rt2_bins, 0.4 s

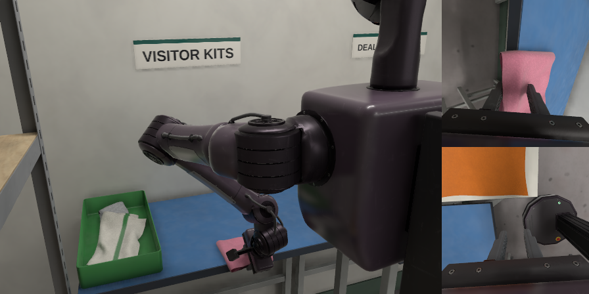R 311 -270 131, 0 0 -100, -100 4 0, 30. L 412 90 2, 68 -5 -73, 73 -4 68, 42. Base. Camera -385 486 628, 89 -35 -30, -38 -92 -3

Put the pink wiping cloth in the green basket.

0 128 128 128 128 128 128 186 121 128 132 128 128 128 207 128 128 128
